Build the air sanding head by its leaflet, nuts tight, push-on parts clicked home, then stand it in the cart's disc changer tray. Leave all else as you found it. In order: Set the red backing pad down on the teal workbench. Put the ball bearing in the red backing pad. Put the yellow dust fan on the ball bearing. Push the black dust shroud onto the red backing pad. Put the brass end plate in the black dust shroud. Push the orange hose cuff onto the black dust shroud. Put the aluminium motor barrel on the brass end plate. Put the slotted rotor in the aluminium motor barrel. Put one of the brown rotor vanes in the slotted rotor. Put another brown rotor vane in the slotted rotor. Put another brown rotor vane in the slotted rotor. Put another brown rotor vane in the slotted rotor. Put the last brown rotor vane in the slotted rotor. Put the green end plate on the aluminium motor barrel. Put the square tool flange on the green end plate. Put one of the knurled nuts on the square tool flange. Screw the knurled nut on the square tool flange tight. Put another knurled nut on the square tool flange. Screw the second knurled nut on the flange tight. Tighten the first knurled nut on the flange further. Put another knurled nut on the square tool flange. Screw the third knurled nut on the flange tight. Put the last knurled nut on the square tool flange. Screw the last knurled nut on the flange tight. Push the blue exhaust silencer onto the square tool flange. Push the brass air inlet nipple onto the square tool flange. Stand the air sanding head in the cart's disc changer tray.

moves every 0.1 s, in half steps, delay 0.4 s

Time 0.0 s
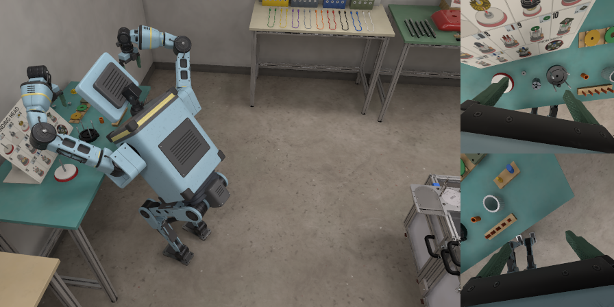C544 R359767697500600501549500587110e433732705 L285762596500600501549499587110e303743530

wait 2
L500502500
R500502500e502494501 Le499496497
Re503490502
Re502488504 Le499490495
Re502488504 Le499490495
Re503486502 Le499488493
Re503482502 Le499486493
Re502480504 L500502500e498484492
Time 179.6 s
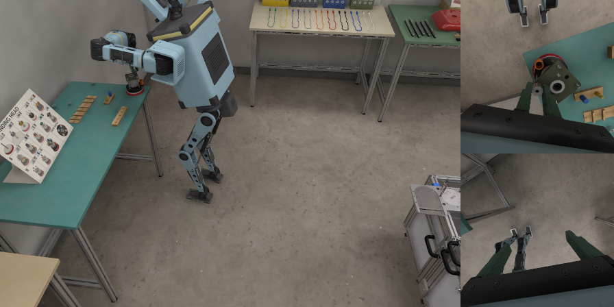C544 R397780807500600500533500594110e458692841 L349790736500600500434500425021e336715664

L501500503500604500500e500500500
L501500503500604500500
L501500503500606500500
L502500501500604500500
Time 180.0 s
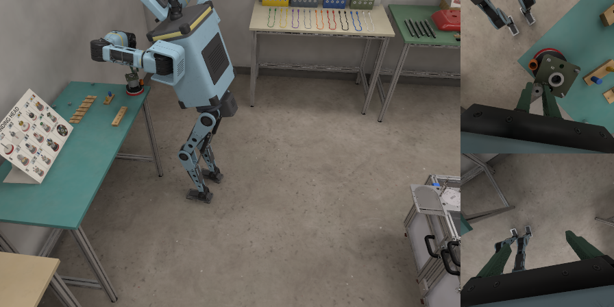C544 R397780807500600500533500594110e458692841 L349790736500600500405500469021e335716663

L502500501500604500500
L501500503501604498500
L501500503501600498500e500500500
L502500501500578500500
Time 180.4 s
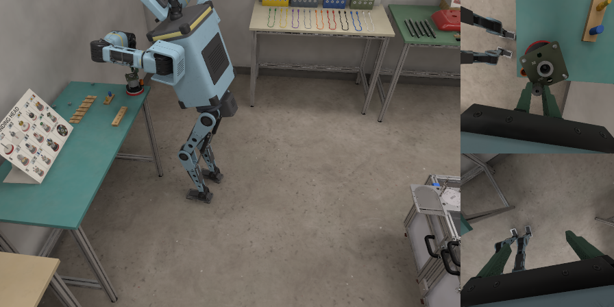C544 R397780807500600500533500594110e458692841 L349790736500600500411500545021e335717663

L502500501500550500500
L502500501500538500500
L502500501500534500500
L502500501498534499500
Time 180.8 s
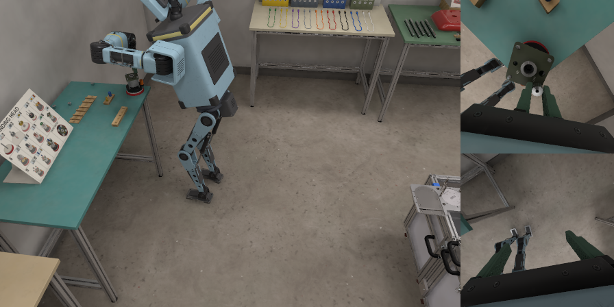C544 R397780807500600500533500594110e458692841 L349790736500600500464500593021e335717663

L502500501498540499500
L502500501500564500500
L502500501501588498500
L502500501499600497500
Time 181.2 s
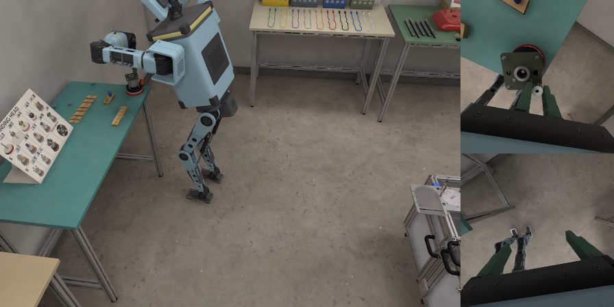C544 R397780808500600500533500594110e458692841 L349790736500600500492500600021e335718663

L502500501500604500500e501498503
L502500501500606500500
L502500501500600500500
L502500501500576500500
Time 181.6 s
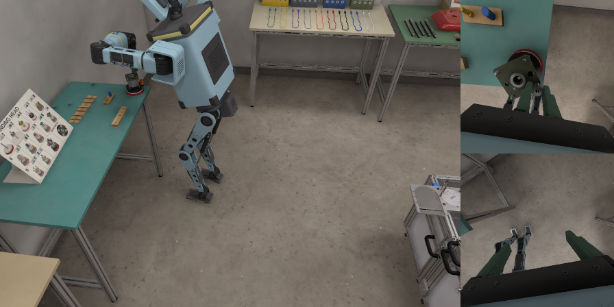C544 R397780808500600500533500594110e458692841 L349790736500600500544500590021e335719663

L502500501500550500500
L502500501500538500500
L500500500500534500500
L500500500500534500500
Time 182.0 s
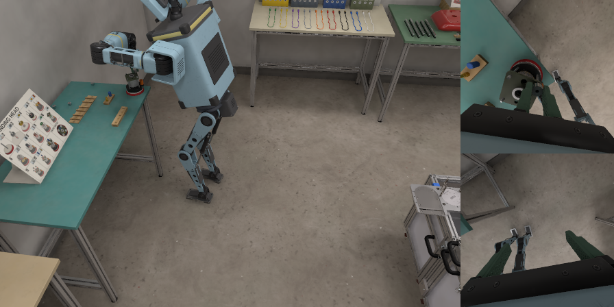C544 R397780808500600500533500594110e458692841 L349790736500600500593500537021e335719663

L500500500500532500500
L500500500500520500500
hold
hold
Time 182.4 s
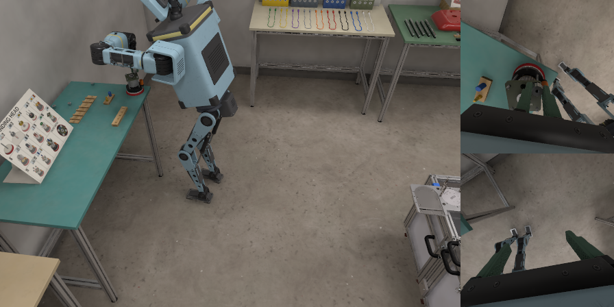C544 R397780808500600500533500594110e458692841 L349790736500600500600500508021e335720663

L500500500500500500510
L500500500500500500508
hold
hold
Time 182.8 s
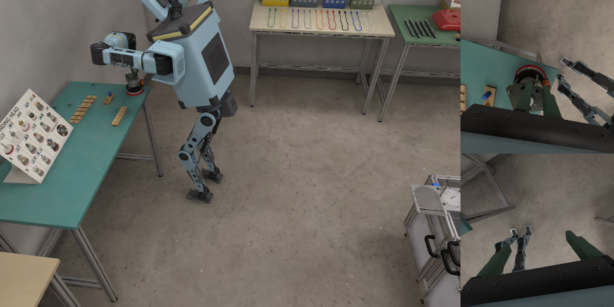C544 R397780808500600500533500594110e458692841 L349790736500600500600500496021e335720663

L500500500500492500500
L500500500500454500500
L500498500500414500500e501492503
L500498500500394500500
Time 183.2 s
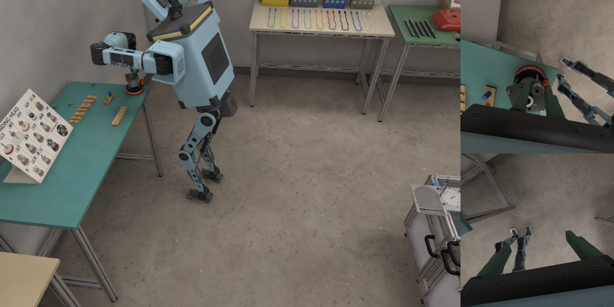C544 R397780808500600500533500594110e458692841 L349790736500600500600500496029e335720663

L500500500500388500500
L500500500500390500500
L500500500500388500500e501492503
L500500500500388500500
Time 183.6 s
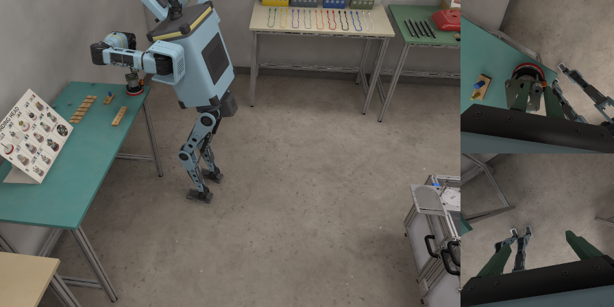C544 R397780808500600500533500594110e458692841 L349790736500600500592500538029e335719663

L500500500500388500500
L500500500500390500500
L500500500500390500500
L500500500500390500500e502492501
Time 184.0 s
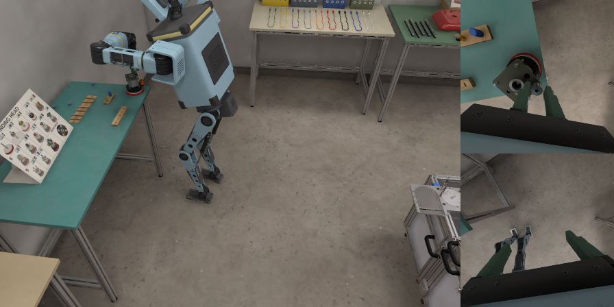C544 R397780808500600500533500594110e458692841 L349790736500600500534500594029e335718663

L500500500500388500500
L500500500500388500500
L501502498500388500500
L500500500500390500500
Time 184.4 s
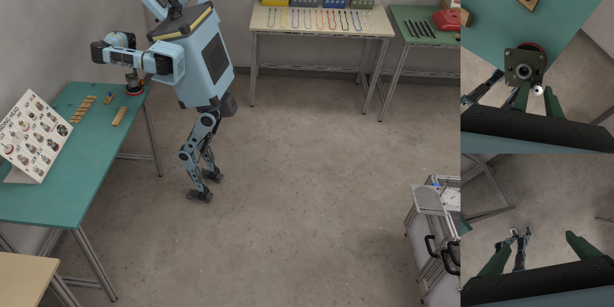C544 R397780808500600500533500594110e458692841 L349790736500600500455500589029e335717663

L500500500499388502500e501490503
L500500500499390502500
L500498500500390500500
L500498500500390500500
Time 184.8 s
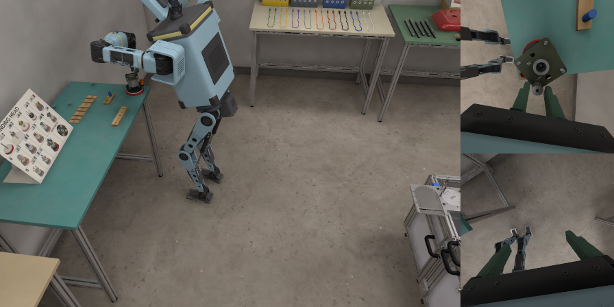C544 R397780808500600500533500594110e458692841 L349790736500600500403500526029e335717663

L500500500500388500500e502490504
L500502500500390500500
L500500500499390502500
L500500500499388502500
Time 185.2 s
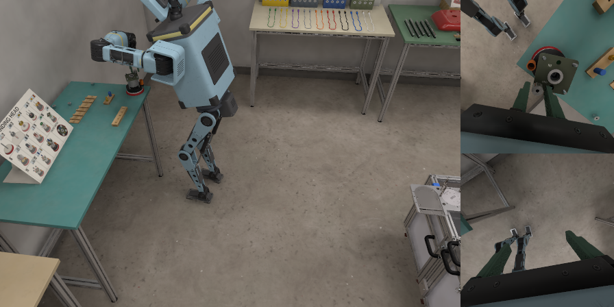C544 R397780808500600500533500594110e458692841 L349790736500600500415500447029e335716664

L500498500500388500500
L500500500500388500500e502488504
L500500500500390500500
L500500500500390500500
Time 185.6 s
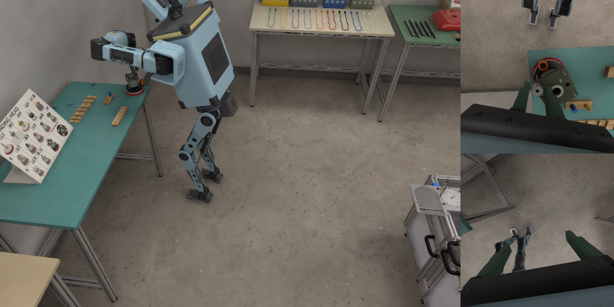C544 R397780808500600500533500594110e458692841 L349790736500600500481500402029e336714664

L500500500500398500500
L500500500499436502500
L500500500500476500500
hold
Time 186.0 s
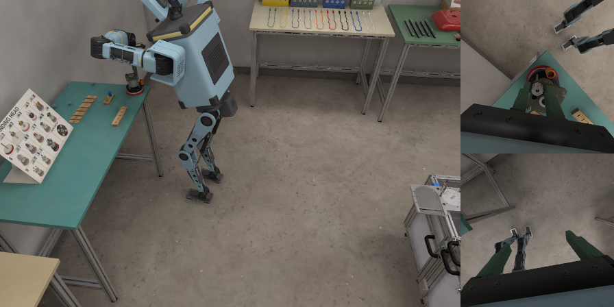C544 R397780808500600500533500594110e458692841 L349790736500600500560500420029e336712664

L500500500500500500471
hold
hold
hold
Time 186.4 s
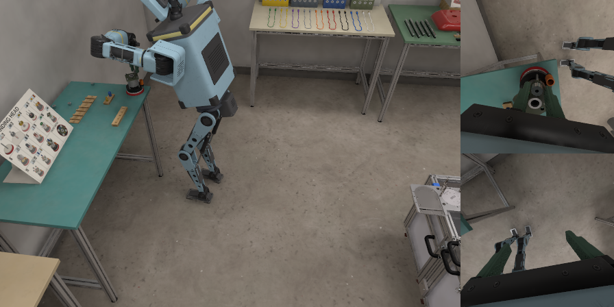C544 R397780808500600500533500594110e458692841 L349790736500600500586500449029e336711665

L500500500500508500500
L500500500500546500500
L500500500500588500500
L500500500500606500500e499502497
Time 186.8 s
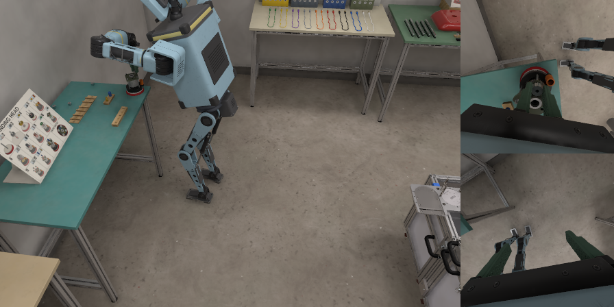C544 R397780808500600500533500594110e458692841 L349790736500600500586500449021e336711665

L500500500500610500500
L500500500500612500500
L500500500500612500500
L500500500500612500500
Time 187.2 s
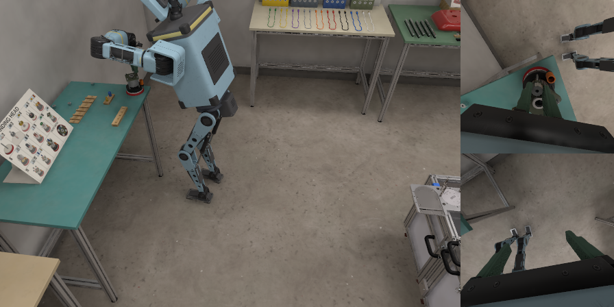C544 R397780808500600500533500594110e458692841 L349790736500600500557500418021e336712664

L500500500500612500500
L499500502498612499500
L499500502498610499500e500500500
L500500500500610500500
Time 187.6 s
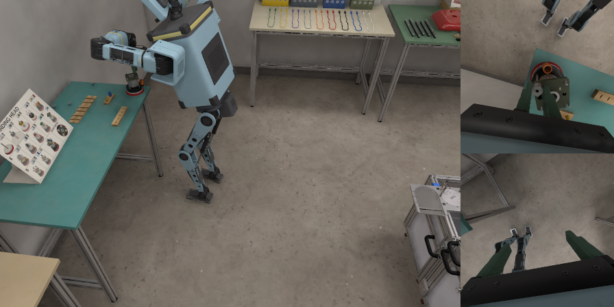C544 R397780808500600500533500594110e458692841 L349790736500600500478500402021e336714664

L499500502500612500500
L501500503501612498500
L502500501501612498500
L502500501501610498500
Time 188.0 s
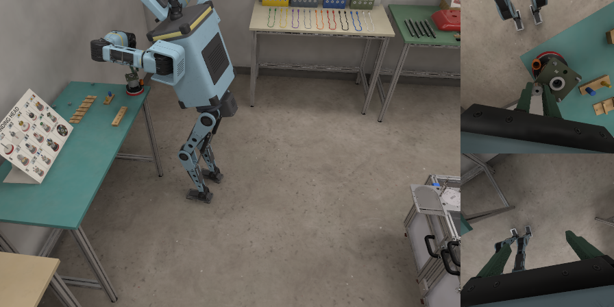C544 R397780807500600500533500594110e458692841 L349790736500600500413500450021e336715664

L501500503501610498500e500500500
L502500501501610498500
L502500501500612500500
L502500501500612500500
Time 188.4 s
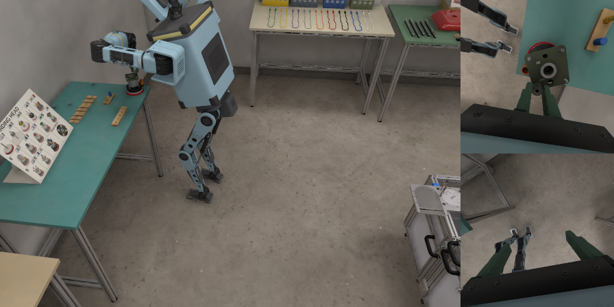C544 R397780807500600500533500594110e458692841 L349790736500600500405500531021e335717663

L502500501501612498500
L502500501499612497500
L502500501498610499500e501500503
L502500501500610500500
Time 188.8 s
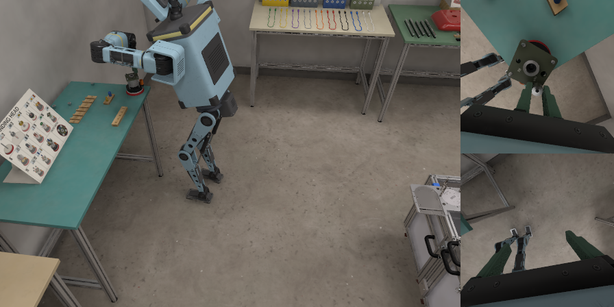C544 R397780808500600500533500594110e458692841 L349790736500600500458500591021e335718663

L502500501500612500500
L502500501500612500500
L502500501500608500500
L500500500500582500500
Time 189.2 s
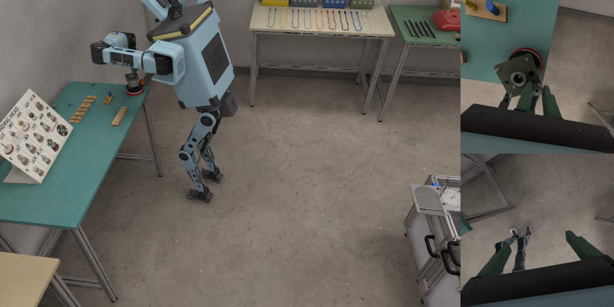C544 R397780807500600500533500594110e458692841 L349790736500600500538500592021e335719663

L500500500500552500500e500494500
L500500500500540500500
L500500500500538500500
L500500500500536500500
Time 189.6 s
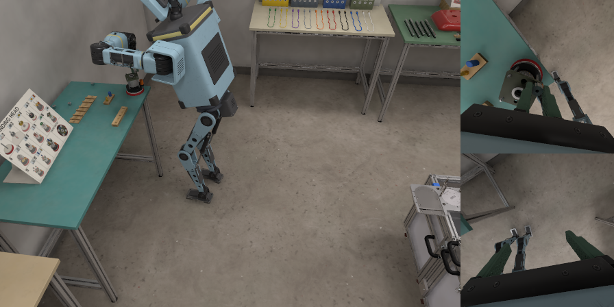C544 R397780808500600500533500594110e458692841 L349790736500600500593500537021e335720663

L500500500500534500500
L500500500500520500500
L500500500500506500500
hold
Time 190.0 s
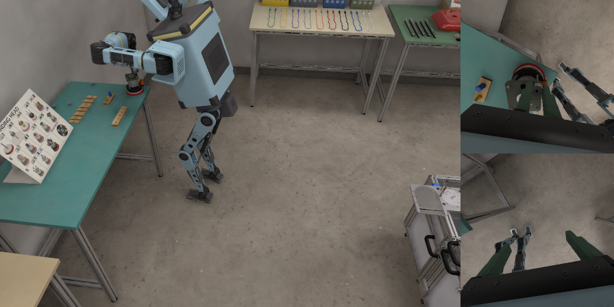C544 R397780808500600500533500594110e458692841 L349790736500600500600500508021e335719663

hold
L500500500500500500510
L500500500500500500508
hold
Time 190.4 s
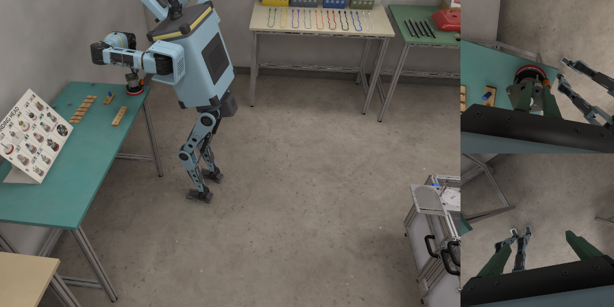C544 R397780808500600500533500594110e458692841 L349790736500600500600500495021e335719663

hold
L500500500500476500500
L500500500500432500500
L500500500500400500500
L500500500500388500500e501494503
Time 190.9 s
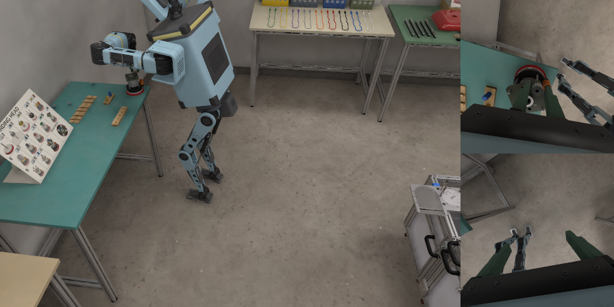C544 R397780808500600500533500594110e458692841 L349790736500600500600500495029e335719663

L500500500500390500500
L500500500500390500500
L500500500500390500500
L500500500500388500500e501494503
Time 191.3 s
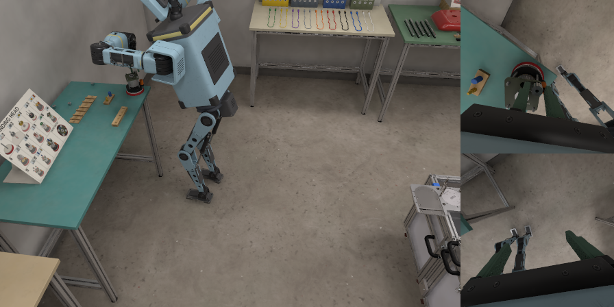C544 R397780808500600500533500594110e458692841 L349790736500600500588500547029e335719663

L500500500500388500500
L500498500500388500500
L500500500500388500500
L500500500500390500500e502492501
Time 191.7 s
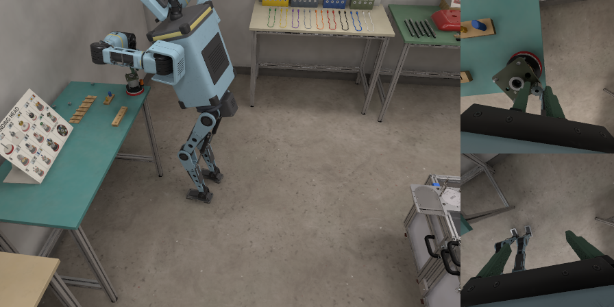C544 R397780808500600500533500594110e458692841 L349790736500600500525500597029e335718663

L500500500500390500500
L500500500500390500500
L501502498500390500500
L500500500499390502500
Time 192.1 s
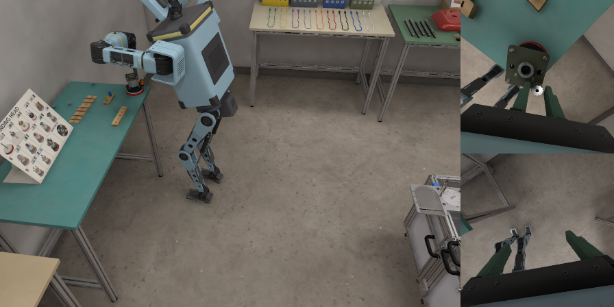C544 R397780808500600500533500594110e458692841 L349790736500600500445500584029e335717663

L500500500499388502500e501490503
L500500500500388500500
L500498500500388500500
L500498500500390500500
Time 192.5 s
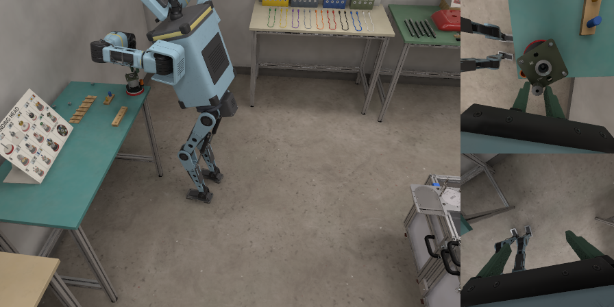C544 R397780808500600500533500594110e458692841 L349790736500600500401500517029e335717663

L500500500500388500500e502490504
L500500500500388500500
L499500502499388502500
L500502500499390502500
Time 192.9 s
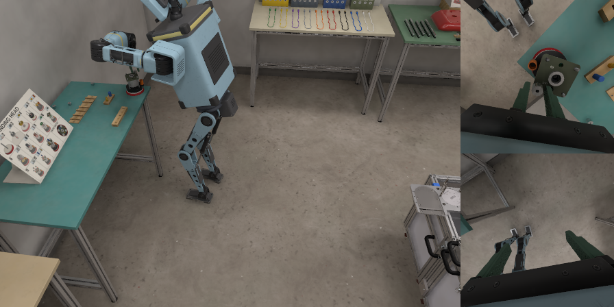C544 R397780808500600500533500594110e458692841 L349790736500600500421500438029e335716664

L500500500500390500500
L500500500500388500500e502486501
L500500500500390500500
L500500500500390500500
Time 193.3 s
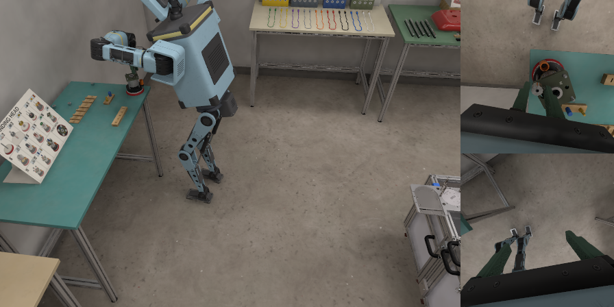C544 R397780808500600500533500594110e458692841 L349790736500600500492500400029e336714664

L500500500500412500500
L500500500500456500500
hold
hold
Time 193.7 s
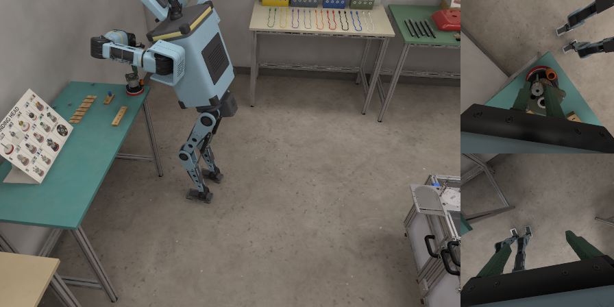C544 R397780808500600500533500594110e458692841 L349790736500600500568500426029e336712665

L500500500500502500471
hold
hold
hold
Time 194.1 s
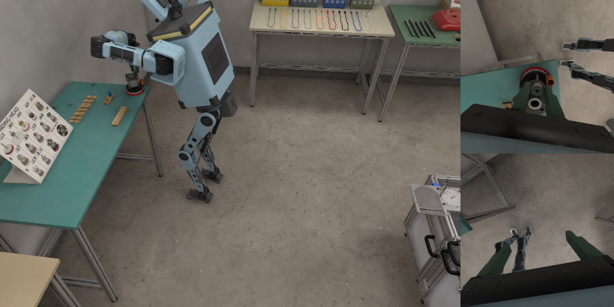C544 R397780808500600500533500594110e458692841 L349790736500600500586500450029e336712665

L500500500500524500500
L500500500500568500500
L500500500500600500500
L500500500500610500500
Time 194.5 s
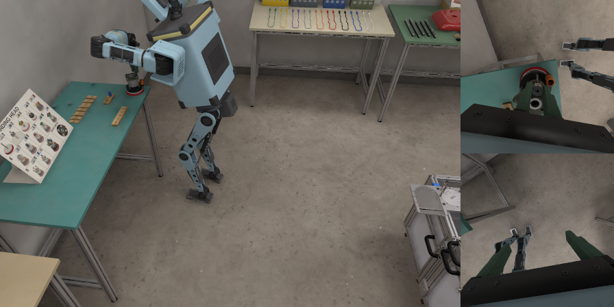C544 R397780808500600500533500594110e458692841 L349790736500600500586500449021e336712665

L500500500500612500500
L500500500500612500500e500502500
L500500500500610500500
L500500500500610500500
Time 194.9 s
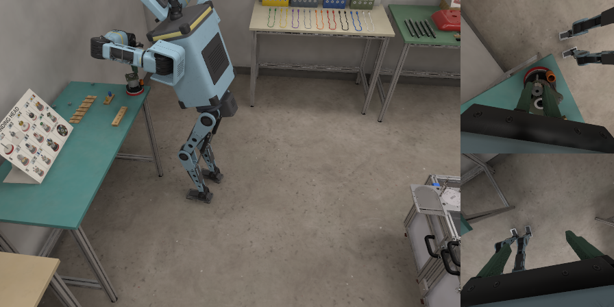C544 R397780808500600500533500594110e458692841 L349790736500600500548500412021e336714664

L500500500500610500500
L500500500500612500500
L500498500500612500500
L500498500500610500500e500500500
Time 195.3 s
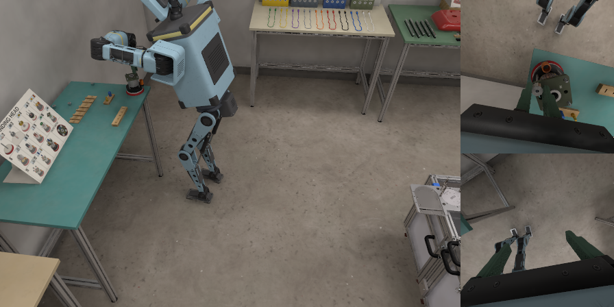C544 R397780808500600500533500594110e458692841 L349790736500600500468500405021e336715664

L500500500500612500500
L500500500500610500500
L500498500498612499500
L502498501498612499500
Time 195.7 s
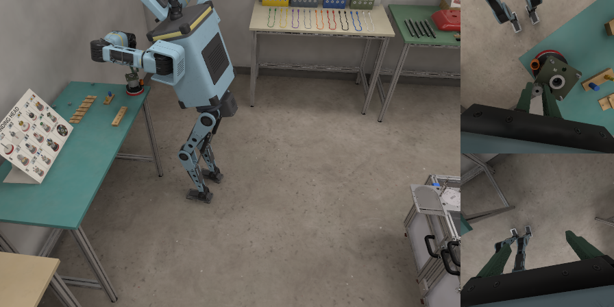C544 R397780808500600500533500594110e458692841 L349790736500600500408500460021e335716663

L502498501500612500500e500500500
L502498501501612498500
L502500501501610498500
L502498501500612500500
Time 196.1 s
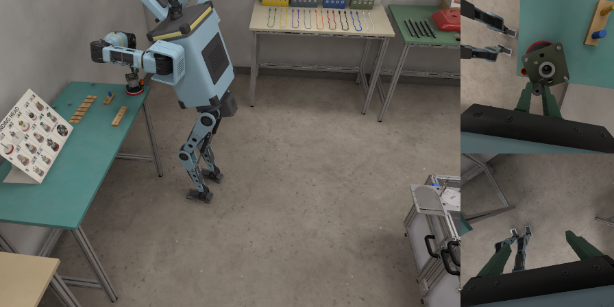C544 R397780808500600500533500594110e458692841 L349790736500600500408500540021e335718663

L502498501500610500500
L500498500500612500500e500498500
L500498500498612499500
L500498500498610499500
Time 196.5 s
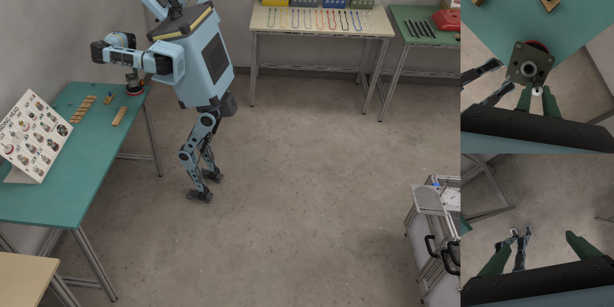C544 R397780808500600500533500594110e458692841 L349790736500600500467500595021e335718663

L500498500500612500500
L500498500500612500500
L500500500500612500500
L500498500500610500500e500496500
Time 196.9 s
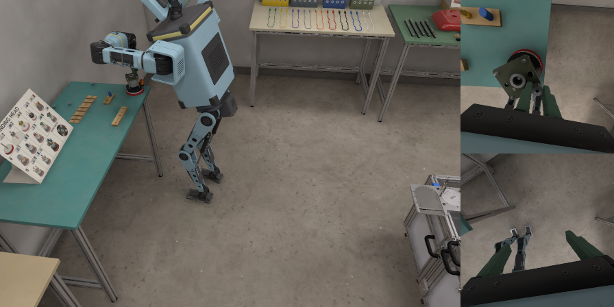C544 R397780808500600500533500594110e458692841 L349790736500600500548500588021e335719663

L500498500500586500500
L500498500500544500500
hold
hold
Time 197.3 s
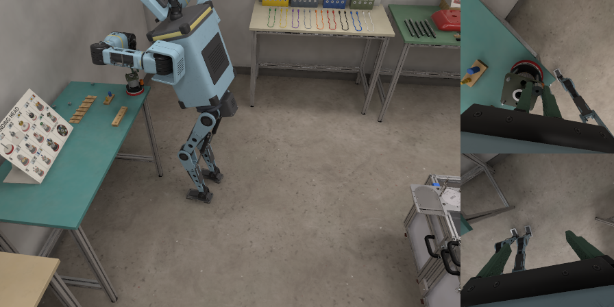C544 R397780808500600500533500594110e458692841 L349790736500600500597500524021e335720663

hold
hold
hold
hold
